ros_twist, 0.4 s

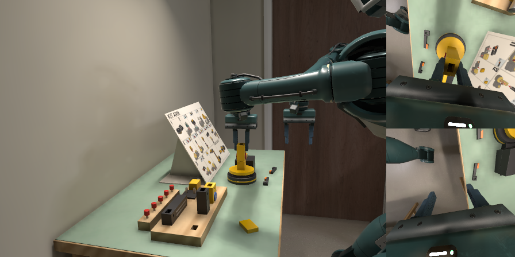R 331 -199 890, 0 0 -100, 95 31 0, 74. L 488 -30 888, 2 -1 -100, 95 31 2, 28. Base. Camera 3 922 1164, 58 -79 -18, -81 -58 -5

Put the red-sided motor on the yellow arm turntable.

right_twist: {linear: {x: 0.000, y: 0.000, z: 0.000}, angular: {x: 0.00, y: 0.00, z: 0.00}}
right_gripper: {position: 0.074}
left_twist: {linear: {x: 0.002, y: 0.001, z: -0.021}, angular: {x: 0.00, y: 0.00, z: 0.00}}
left_gripper: {position: 0.000}
cmd_vel: {linear: {x: 0.000, y: 0.000}, angular: {z: 0.000}}
